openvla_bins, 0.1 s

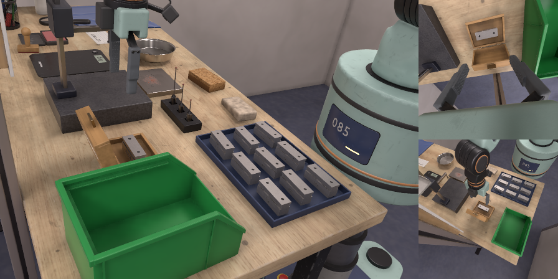R -156 -114 675, -17 83 53, 50 53 -68, 80. Camera 504, 12 -83 -55

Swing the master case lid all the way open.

done
